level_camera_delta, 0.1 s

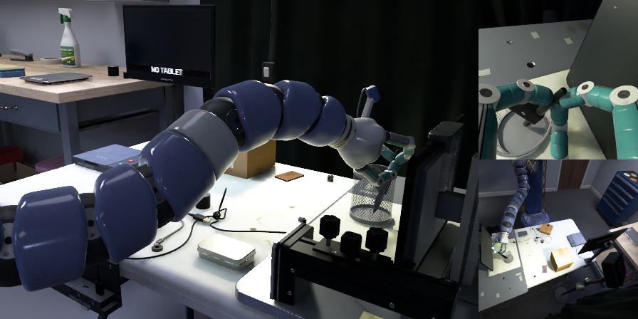R 300 257 788, 80 47 37, 27 26 -93, 5, tips 0 -15 132, 8 5 131, -4 4 132. Camera 392, 0 31 95, 100 -2 0

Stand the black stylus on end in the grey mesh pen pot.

R500500500500500500508t500495499i505502499m496502499
